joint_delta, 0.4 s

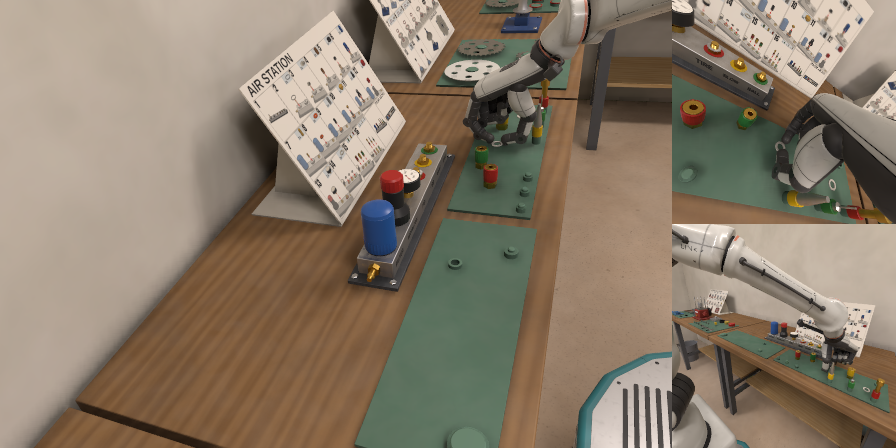R joints 37 2 113 19 40 -58, 547 -270 6, 0 0 -100, 99 -17 0, 4, tips 24 47 155, 25 82 157, 9 64 89, -14 61 79, -31 59 72. Torso joints 249. Base. Camera 396 801 598, 38 -72 -58, -92 -37 -13

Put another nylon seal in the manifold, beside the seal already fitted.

R500492486479522511496t501505498i501494497m500500500r500500500l501500500 B500500500
